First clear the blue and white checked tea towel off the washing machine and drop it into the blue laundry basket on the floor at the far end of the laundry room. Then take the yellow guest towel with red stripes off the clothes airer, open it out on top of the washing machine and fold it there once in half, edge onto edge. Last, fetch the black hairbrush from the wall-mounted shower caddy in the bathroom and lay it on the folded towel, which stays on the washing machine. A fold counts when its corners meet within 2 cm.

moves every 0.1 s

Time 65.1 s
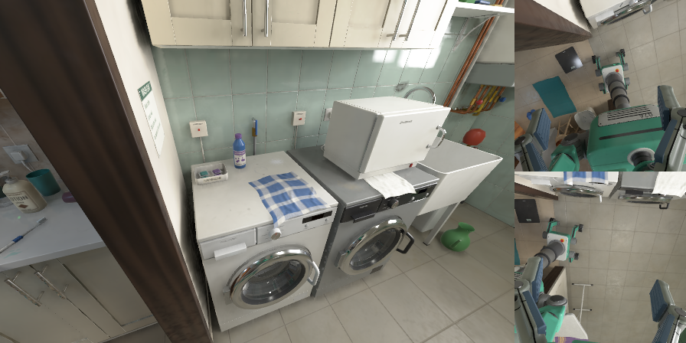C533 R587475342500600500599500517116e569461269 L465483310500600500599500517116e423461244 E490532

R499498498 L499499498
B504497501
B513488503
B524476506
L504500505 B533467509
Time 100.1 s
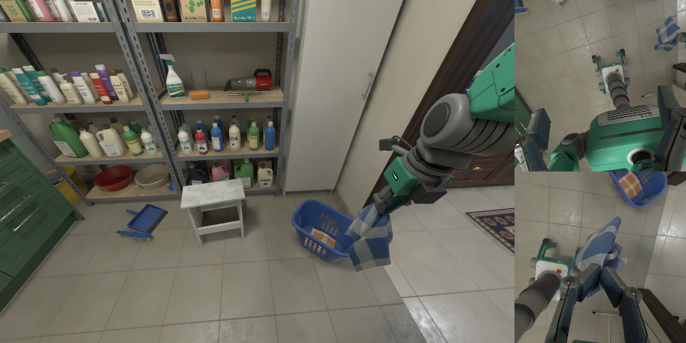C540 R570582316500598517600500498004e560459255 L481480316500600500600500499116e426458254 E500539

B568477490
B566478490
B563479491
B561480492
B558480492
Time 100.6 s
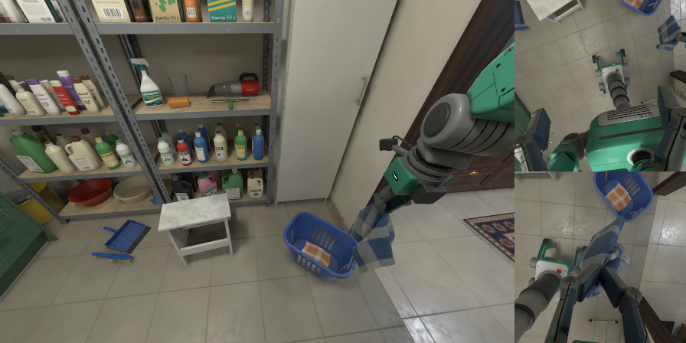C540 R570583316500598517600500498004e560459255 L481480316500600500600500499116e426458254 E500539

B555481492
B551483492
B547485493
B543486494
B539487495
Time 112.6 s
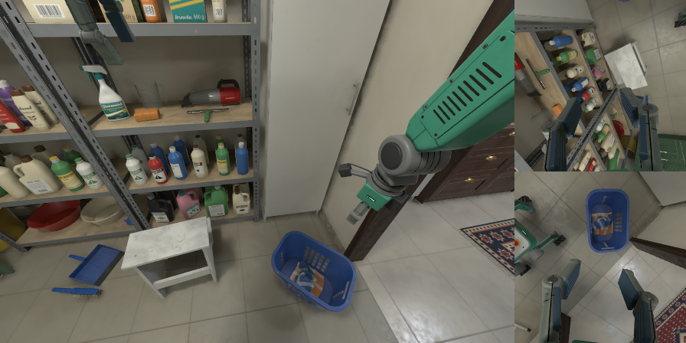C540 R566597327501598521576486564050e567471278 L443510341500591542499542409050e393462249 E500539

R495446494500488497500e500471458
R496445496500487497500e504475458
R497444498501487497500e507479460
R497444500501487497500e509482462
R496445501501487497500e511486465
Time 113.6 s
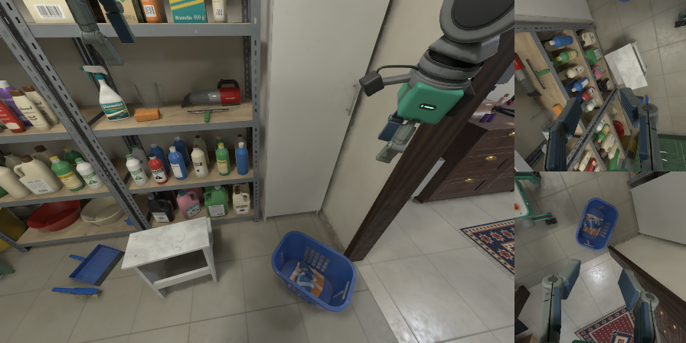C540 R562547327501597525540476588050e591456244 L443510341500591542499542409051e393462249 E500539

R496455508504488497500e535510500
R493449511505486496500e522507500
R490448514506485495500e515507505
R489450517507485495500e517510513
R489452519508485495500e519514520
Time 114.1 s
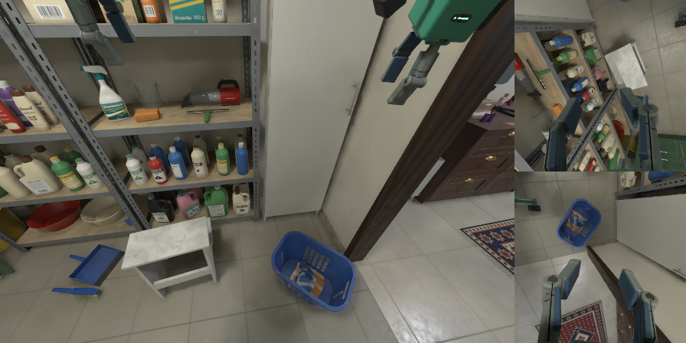C540 R558524334501594535517466592051e604461245 L443510341500591542499542409050e393462249 E500539

R491459517507487495500e515514522
R493469512505490496500e510511519
R496481507503494498500e505507514
R497491503e501504508
hold
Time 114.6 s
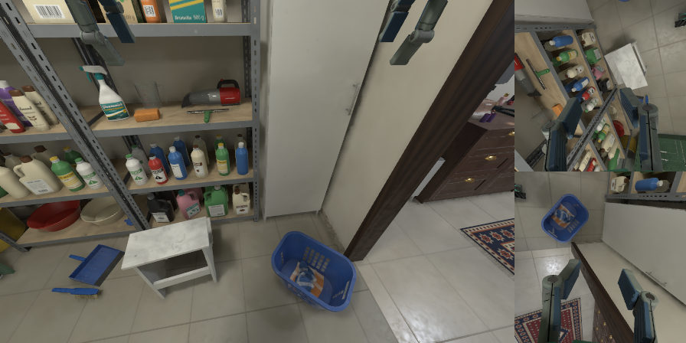C540 R556510340501591542501458591050e609465252 L443510341500591542499542409051e393461249 E500539

hold
R500499498
R500499498
hold
R500500498
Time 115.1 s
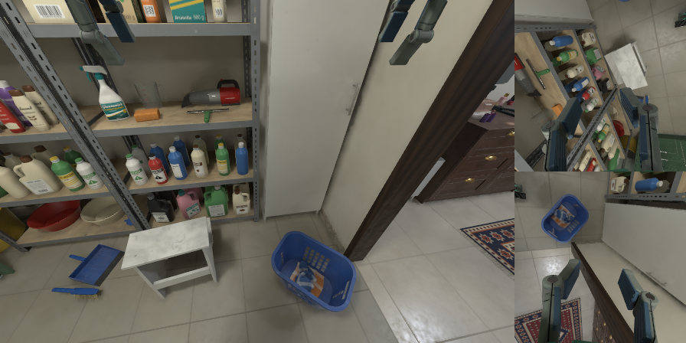C540 R556510340501591542501458591050e609465252 L443510341500591542499542409051e393462249 E500539

hold
hold
hold
R500497499 L500497498
R500492499e499493502 L500491498e501493502
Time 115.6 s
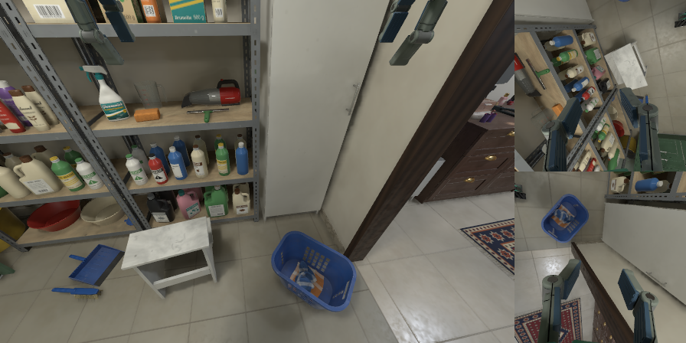C540 R556510340501591542501458591051e609465251 L443509341500591542499542409051e393462249 E500539

R500484498e500485502 L500483499e501484502
R500476498e499479502 L500476499e501479502
R500472498e498479502 L500473498e501479502
R500473499e498479502 L500473498e501479502
R499477499e499479502 L500477498e501479502
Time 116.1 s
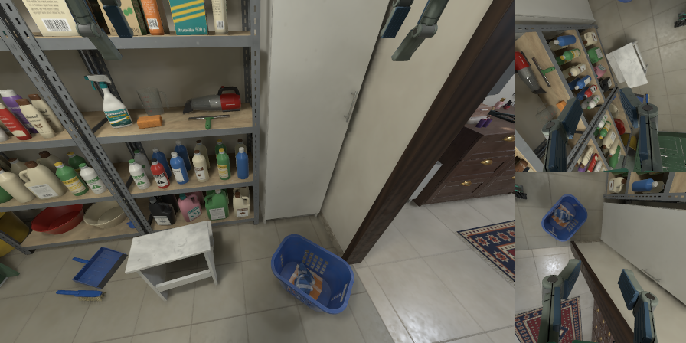C540 R556508340501591542501458591050e609466251 L443508341500591542499542409050e393462249 E500539

R500478499e499479502 L500478499e501479502
R500479499e499479502 L500479499e501479502
R500477498e499479502 L500477499e501479502
R500478498e500480502 L500478498e500480502
R500478498e500480502 L500479498e500480503
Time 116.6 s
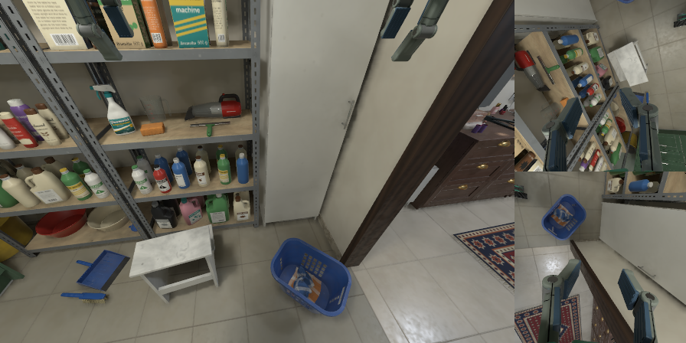C540 R556508340501591542501458591050e609466251 L443508341500591542499542409051e394462249 E500539

R500483499e500481503 L499483499e500480503
R500490499e500486503 L499489499e500486503
hold
hold
hold
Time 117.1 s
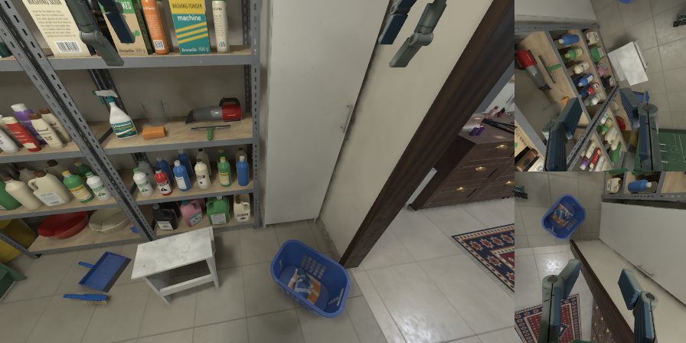C540 R556510340501591542501458591051e609465251 L443510341500591542499542409050e393462249 E500539

hold
hold
B500501502
B500503506
B499505511
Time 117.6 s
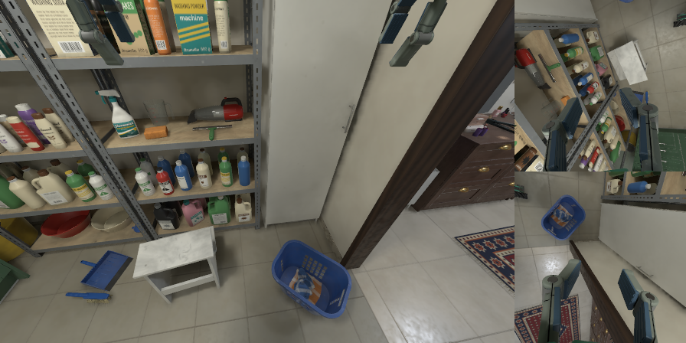C540 R556510340501591542501458591050e609465251 L443509341500591542499542409051e393461249 E500539

B499508517
B498511524
B498515530
B497517536
B497519541
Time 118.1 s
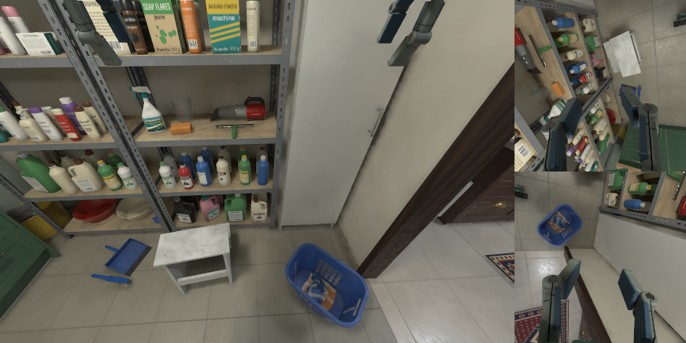C540 R555510340501591542501458591050e609465250 L442510341500591542499542409051e393462250 E500539

B496521546
B496523551
B496526557
R499498498 B495528561
B494530565
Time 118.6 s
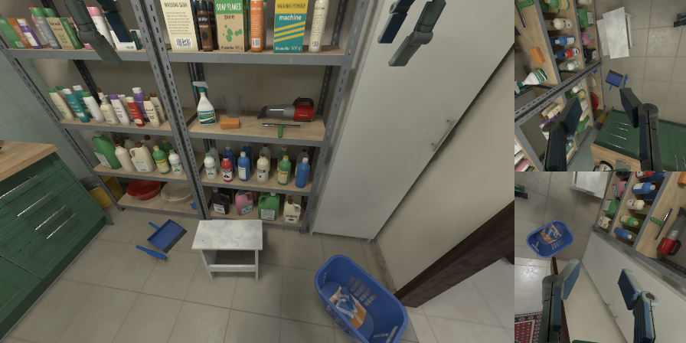C540 R555510340501591542501458591050e608465251 L443509341500591542499542409051e392462248 E500539

B494531569
L498499497 B494533573
B493535576
B493536578
B492537581
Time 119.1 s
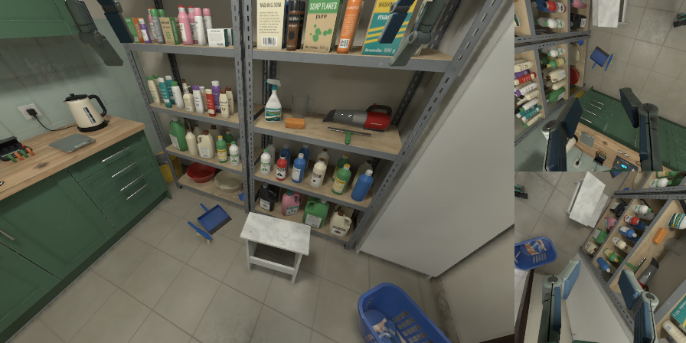C540 R555510340501591542501458591050e611465248 L443510341500591542499542409051e395462252 E500539

B492538584
B492539586
B492540587
B492540587
B492540588
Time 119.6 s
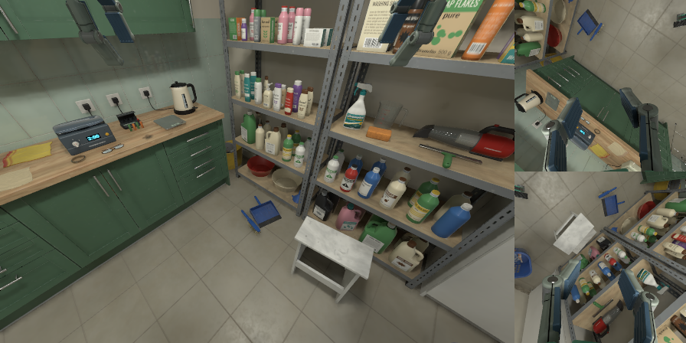C540 R556510340501591542501458591050e609465251 L443510341500591542499542409051e393461248 E500539

B491540588
B491540587
B492540587
B492539585
B492538583
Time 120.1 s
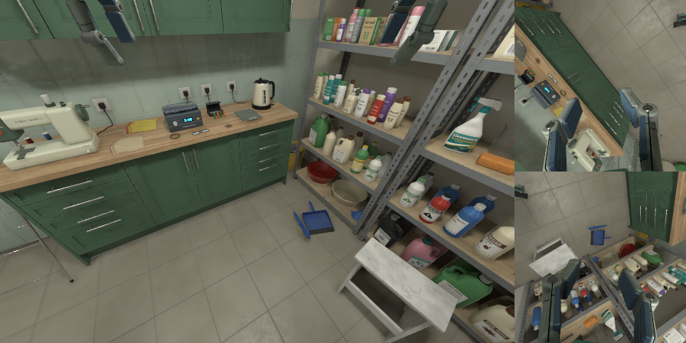C540 R556510340501591542501458591050e613465248 L443510341501591542499542409051e396461252 E500539

L500498498 B492537581
B493536579
B493534576
B493533573
B494532569
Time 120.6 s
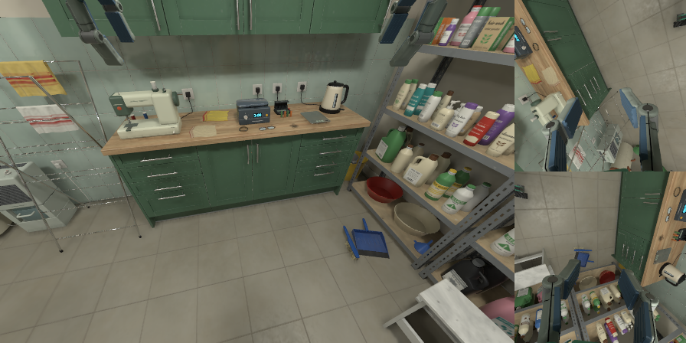C540 R556510340501591542501458591050e612465248 L443510341501591542499542409051e396461251 E500539

B495530565
B495528561
B495525556
B496523551
B496521546
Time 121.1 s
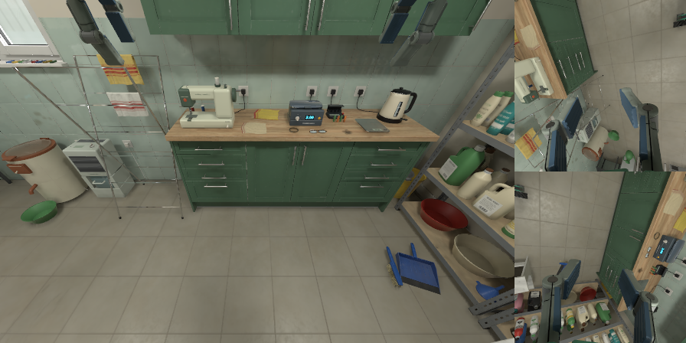C540 R556510340501591542501458591050e612465249 L443510341501591542499542409051e396461251 E500539

B497519541
B497516535
B498514530
B498511524
B499508518
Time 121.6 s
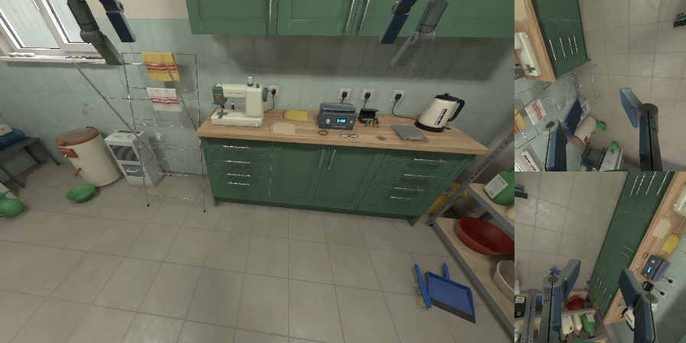C540 R556510340501591542501458591050e611465251 L443510341501591542499542409051e395461250 E500539

B499505512
B500503506
B502502502
B507505503
B514510507
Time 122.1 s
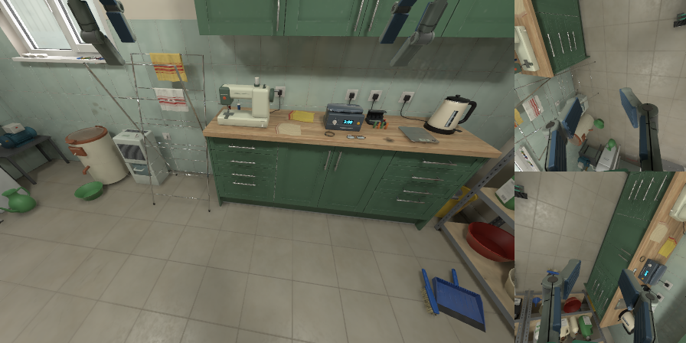C540 R556510340501591542501458591050e609465251 L443509341500591542499542409051e393461249 E500539

B521516511
B526522514
B532526518
B538530521
B542533524
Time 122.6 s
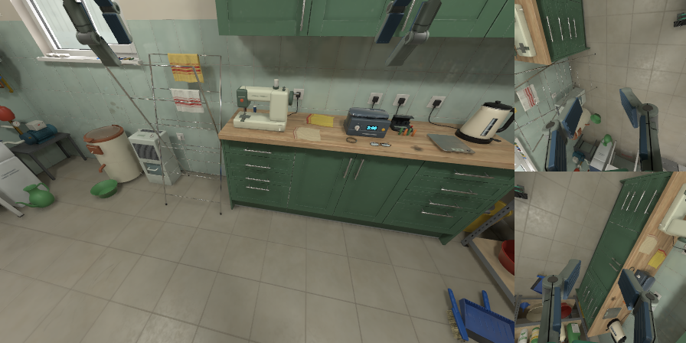C540 R554510340501591542501458591050e609465249 L442510341500591542499542409051e393462248 E500539

B546537526
B550539528
B553541529
B554543530
B556545532
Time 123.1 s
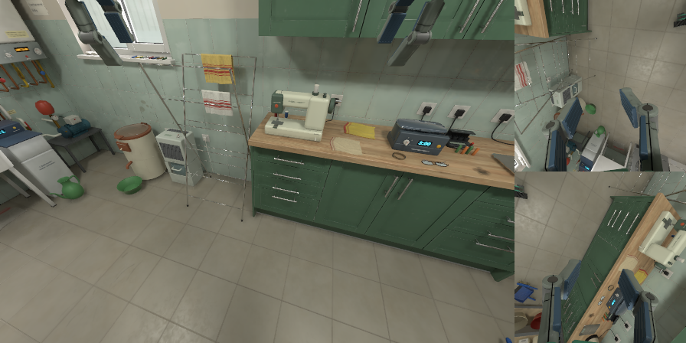C540 R555510340501591542501458591050e608465252 L443510341500591542499542409051e392462249 E500539

B556546532
B556546532
B555545531
B554543530
B551541529
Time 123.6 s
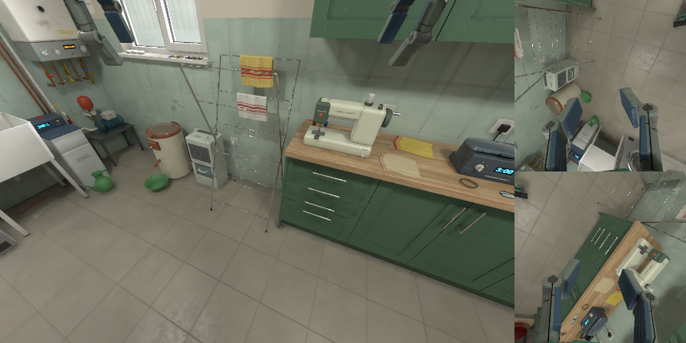C540 R555510340501591542501458591050e612465247 L443510341500591542499542409051e395462247 E500539

B548538527
B544534525
B540531523
B534528520
B529523516
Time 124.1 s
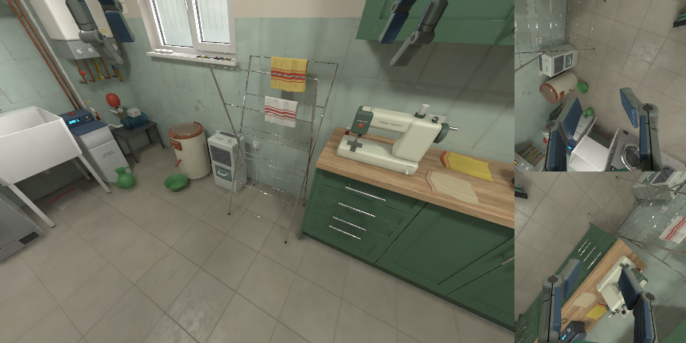C540 R556510340501591542501458591050e612465248 L443510341501591542499542409051e395461247 E500539

B523518513
B517513509
B510508506
B504504502
B503503498
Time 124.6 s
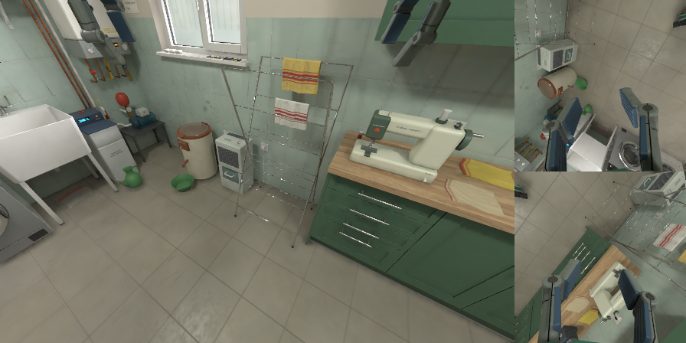C540 R557510339501591542501458591050e612465250 L444510341501591542499542409051e396461248 E500539

B507507494
B513514491
B518520488
B524525484
B529529481
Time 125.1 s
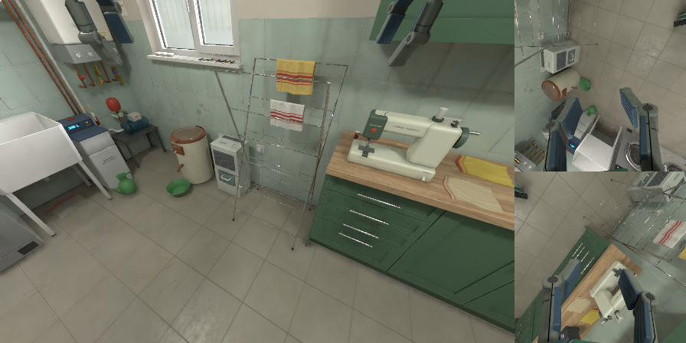C540 R555510340500591542501458591050e608465251 L442510341500591542499542409051e392462247 E500539

B533533478
B537536475
B541540473
B544543471
B547546468
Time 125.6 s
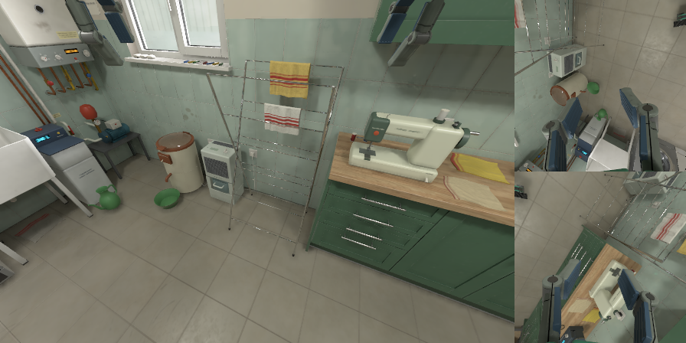C540 R555510340501591542501458591050e610465251 L443510341500591542499542409051e394462246 E500539

B549548467
B551550466
B552551465
B553551465
B552551465
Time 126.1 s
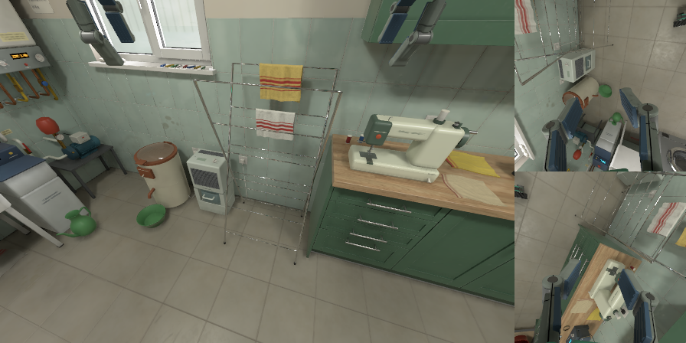C540 R556510340501591542501458591050e612465250 L443510341500591542499542409051e396462245 E500539

B552551466
B551550466
B549548467
B546546469
B544543471
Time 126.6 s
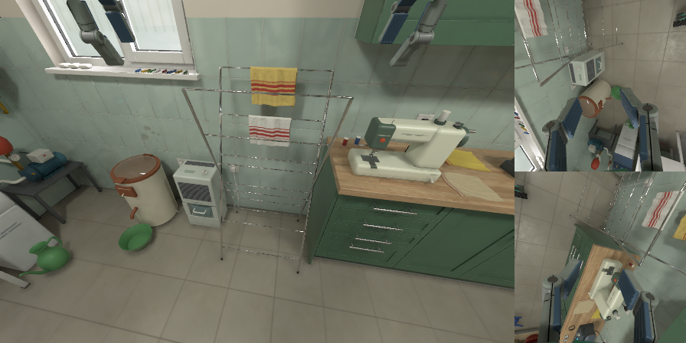C540 R556510340501591542501458591050e612465250 L443510341500591542499542409051e396461245 E500539

B540539474
B536536476
B532532478
B527527481
B522523485
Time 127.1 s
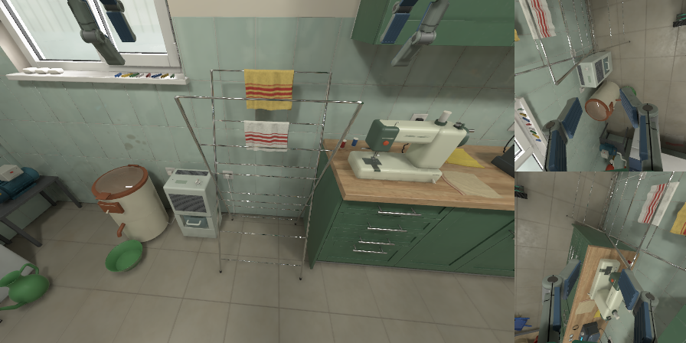C540 R556510340501591542501458591050e611465250 L444510341501591542499542409051e395461248 E500539

B517518489
B512512492
B507507495
hold
hold
